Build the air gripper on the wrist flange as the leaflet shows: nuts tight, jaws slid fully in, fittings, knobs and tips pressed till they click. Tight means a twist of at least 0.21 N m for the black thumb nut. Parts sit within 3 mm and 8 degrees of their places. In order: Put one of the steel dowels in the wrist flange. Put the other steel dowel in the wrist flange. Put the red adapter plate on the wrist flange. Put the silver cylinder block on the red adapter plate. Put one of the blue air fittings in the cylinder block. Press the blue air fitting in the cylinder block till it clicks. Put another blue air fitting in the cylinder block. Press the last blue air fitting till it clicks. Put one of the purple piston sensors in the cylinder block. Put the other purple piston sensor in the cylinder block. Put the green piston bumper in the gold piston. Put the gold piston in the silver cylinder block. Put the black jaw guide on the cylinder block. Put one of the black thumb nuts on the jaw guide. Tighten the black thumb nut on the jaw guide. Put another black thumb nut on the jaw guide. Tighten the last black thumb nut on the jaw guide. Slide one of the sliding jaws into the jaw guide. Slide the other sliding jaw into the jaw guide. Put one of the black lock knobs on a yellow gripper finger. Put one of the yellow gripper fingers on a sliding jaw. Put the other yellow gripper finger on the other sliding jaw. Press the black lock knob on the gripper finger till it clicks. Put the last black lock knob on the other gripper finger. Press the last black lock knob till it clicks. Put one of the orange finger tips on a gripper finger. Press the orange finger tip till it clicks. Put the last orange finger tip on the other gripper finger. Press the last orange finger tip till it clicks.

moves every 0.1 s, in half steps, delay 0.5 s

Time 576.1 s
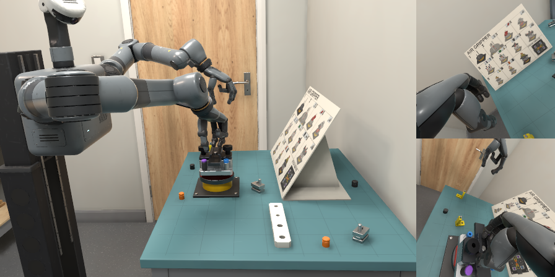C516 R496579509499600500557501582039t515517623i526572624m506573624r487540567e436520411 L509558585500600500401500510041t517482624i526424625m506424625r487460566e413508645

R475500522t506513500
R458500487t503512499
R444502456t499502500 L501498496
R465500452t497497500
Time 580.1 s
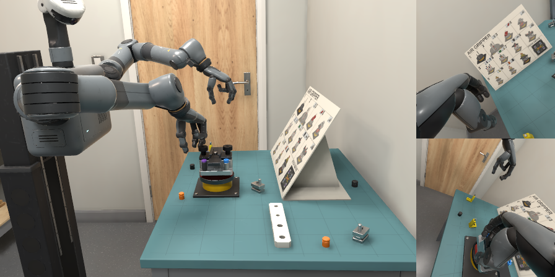C516 R481579507499600501556499583039t518520623i526574625m506578625r487540567e427518406 L508558584500600500400500510041t517482624i526424625m506424625r487460566e413508645

R522500472m500490498
R518502471i499492499m500494499 L500500498
R522502474i499488499m500501500
R523502486i499487499m500504501
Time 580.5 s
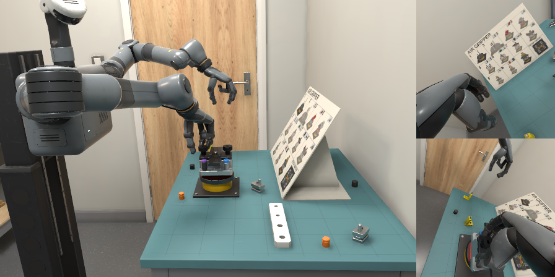C516 R487579504499600501556499583042t517519623i526577625m506580626r487540567e428518406 L509558584500600500400500510041t517482624i526424625m506424625r487460566e413508645

R527498528i499490499
R526498564i500499500m500503501
R510500563i500503500e547504532 L501502504
R491500537i500504501 L501502504
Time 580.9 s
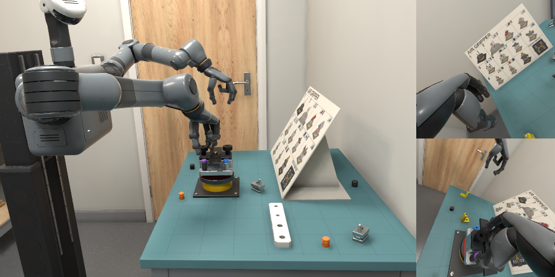C516 R492579500499600501557500582039t517519623i527581625m506569623r487540567e427518406 L509558584500600500400500510041t517482624i526424625m506424625r487460566e413508645

R475498513
R464500507i500502500
R468500516t507503501
R476498528t508506501
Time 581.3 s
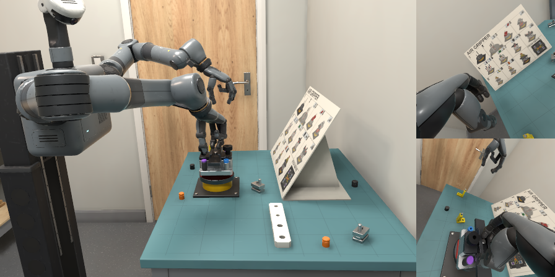C516 R496579507499600501557500582036t517519623i526570624m506574625r487540567e436519411 L509558584500600500401500510041t517482624i526424625m506424625r487460566e413508645

R480498531t508509500
R475500522t506512499
R458502487t503511499
R444502456t499502500 L501500496
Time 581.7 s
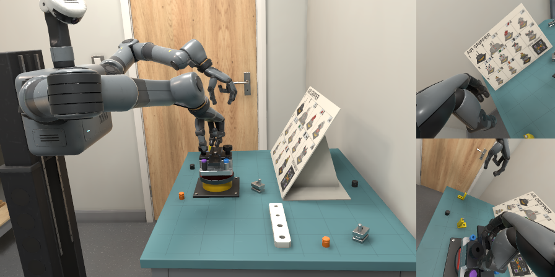C516 R492579509499600501557500582043t511515623i526574625m506574625r487540567e435519411 L509558584500600500401500510041t517482624i526424625m506424625r487460566e413508645

R465500452t497498500
R498500467t497496500
R521500486t498497500
R534502493m500495499
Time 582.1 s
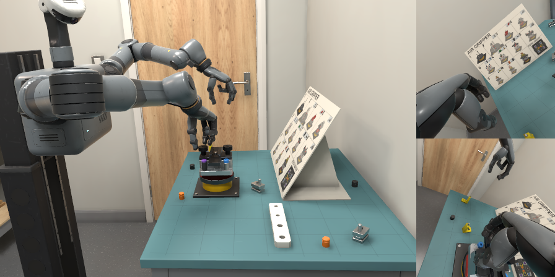C516 R487579514499600501557500582036t520521623i526574624m506574625r487540567e434519410 L509558585500600500400500510041t517482624i526424625m506424625r487460566e413508645

R544502497
R543502498m500493498e524496515 L504498493
R526500501m500494498e518498512
R509498506m500499500e509500506 L498498502
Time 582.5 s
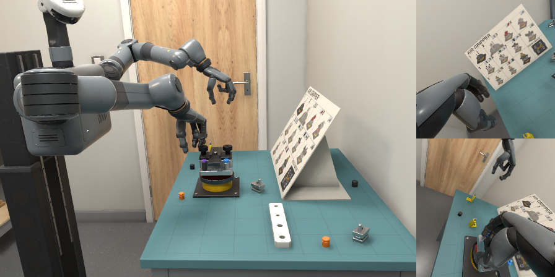C516 R481579507499600502556499583039t518520623i526574624m506578625r487540567e428518406 L508558584500600500400500510041t517482624i526424625m506424625r487460566e413508645

Rm500501501
Rm500502501
Rt500502500i500498500m500498500
Rt500505500i500496500m500495500 L500500498
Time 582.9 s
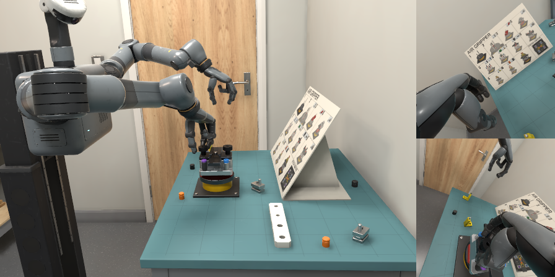C516 R489579506499600501557500582038t517520624i526574624m506573624r487540567e431518408 L509558584500600500400500510041t517482624i526424625m506424625r487460566e414508645

hold
Rt500504500i500496500m500495500
Rt499504500i500496500m500495500
Rt499504500i500496500m500495500
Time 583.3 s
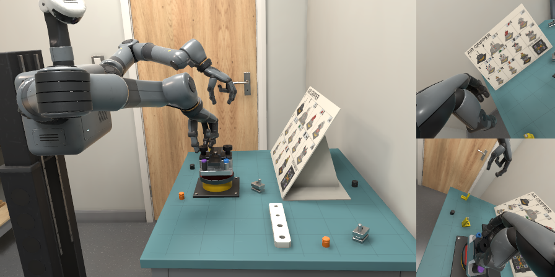C516 R489579507499600501557500582038t517519624i526574624m506573625r487540567e432518409 L509558584500600500401500510041t517482624i526424625m506424625r487460566e414508645

Rt500499500i500496500m500499500
Ri500496501
Rt500501499i500501500m500498499
Rt501519496i499493498m500490497r500500499
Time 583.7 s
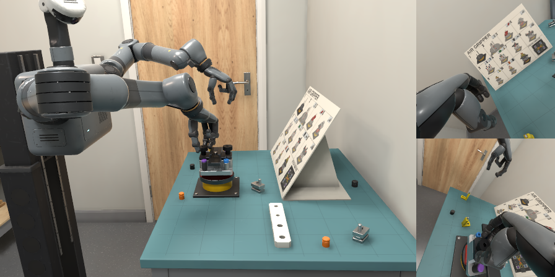C516 R489579507499600501557500582028t517524624i526569624m506567625r487540567e432518409 L509558584500600500400500510041t517482624i526424625m506424625r487460566e413508645

Rt503534488i499485494m500484493r500500497
Rt504539484i499482493m500481491
Rt504534486i499484494m500482492r500500497
Rt504535485i499483494m500481491r500500497
Rt504539482i498481493m500479490r500500497
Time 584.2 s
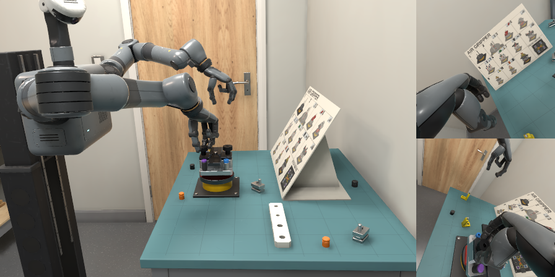C516 R489579507499600501557500582025t517524623i525566625m506566625r487540567e432518409 L509558584500600500400500510041t517482624i526424625m506424625r487460566e413508645

Rt505543479i498479492m500477489r500500497
Rr500500497
R500500500500502500500t505542479m500478489
R500500500500512500500r500501498
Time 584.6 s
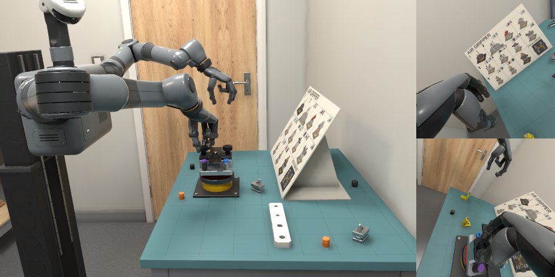C516 R489579507499600501557500582021t517528623i525565624m506565624r487540563e432518409 L509558584500600500400500510041t517482624i526424625m506424625r487460566e413508645

R502500500500522500500
R502500498500526500500
R502498498500528498500r500501499
R504500499500526498500
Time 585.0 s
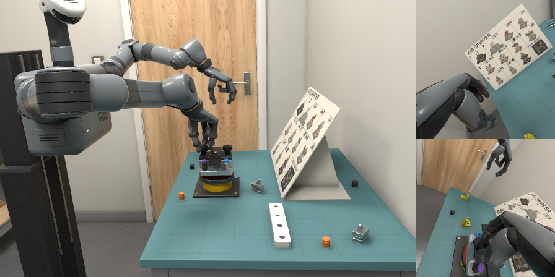C516 R489579507499600501558500582020t517528623i525565624m506564624r487540559e432518409 L509558584500600500400500510041t517482624i526424625m506424625r487460566e413508645

R505500497500522500500
R505498497500520500500
R505500497500520500500t510542479m500477488r500501499
R505498495500522500500
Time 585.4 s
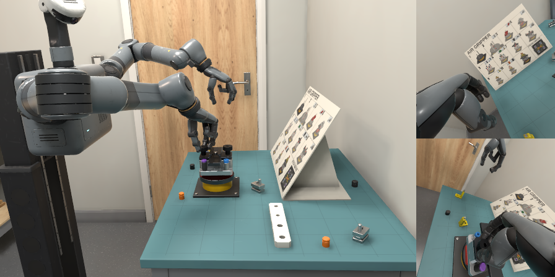C516 R489579507499600501569500572020t515528623i525564624m506564625r487541558e432519408 L509558584500600500400500510041t517482624i526424625m506424625r487460566e413508645

R505498495500522500500
R505500495498516500500t511542478
R505498495498510500500
R505498495500508500500
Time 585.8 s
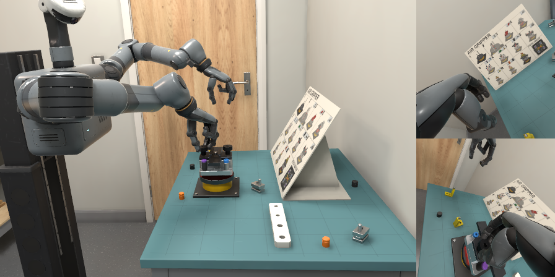C516 R489579507499600501580500560019t513528623i525564624m506564625r487542557e433521409 L509558584500600500400500510041t517482624i526424625m506424625r487460566e413508645

R505498495500508498500
R505498495500508498500
R505498495498508500500t511543478
R505498495498508500500
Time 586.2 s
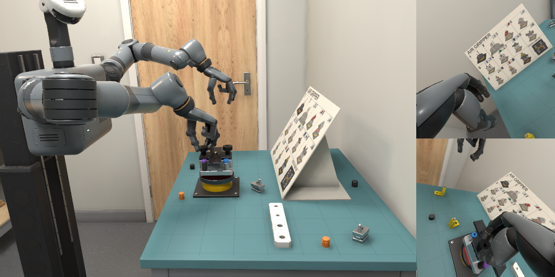C516 R489579507499600501586501550019t514528623i525564624m506564624r486543556e434521410 L509558584500600500400500510041t517482624i526424625m506424625r487460566e413508645

R505498495500510500500
R505498495500510500500
R505498495500508500500
R505498495498508500500
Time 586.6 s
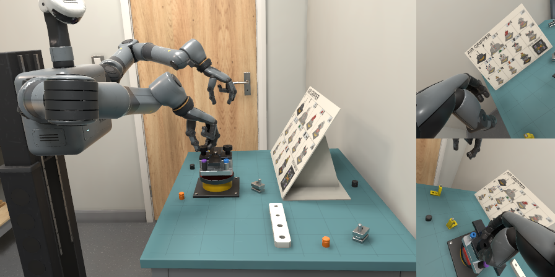C516 R489579507499600501589500546019t514528623i525564624m506564624r486543556e435522410 L509558584500600500400500510041t517482624i526424625m506424625r487460566e413508645

R505498495498508500500
R505498495500508500500t511543478m500478489
R505498495500508500500
R505498495500510500500
